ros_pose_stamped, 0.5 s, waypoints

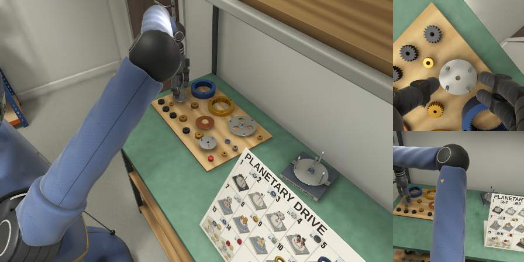R 730 202 63, 0 0 -100, 68 74 0, 58, tips 0 -41 176, 15 40 178, -15 40 178. Base. Camera 293 -747 844, 34 62 -71, 87 -49 -2
pose: {position: {x: 0.7302, y: 0.2021, z: 0.0629}, orientation: {x: 0.364, y: 0.931, z: -0.001, w: 0.003}}
gripper: {position: 0.0582}
thumb: {thumb_x: 0.0000, thumb_y: -0.0408, thumb_z: 0.1761}
index: {index_x: 0.0152, index_y: 0.0399, index_z: 0.1779}
middle: {middle_x: -0.0152, middle_y: 0.0398, middle_z: 0.1777}
base: {forward: 0.0000, left: 0.0000, turn_left: 0.000}

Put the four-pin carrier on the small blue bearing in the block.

pose: {position: {x: 0.7303, y: 0.2020, z: 0.0408}, orientation: {x: 0.364, y: 0.932, z: 0.000, w: 0.003}}
gripper: {position: 0.0584}
thumb: {thumb_x: 0.0000, thumb_y: -0.0411, thumb_z: 0.1762}
index: {index_x: 0.0152, index_y: 0.0396, index_z: 0.1779}
middle: {middle_x: -0.0152, middle_y: 0.0402, middle_z: 0.1778}
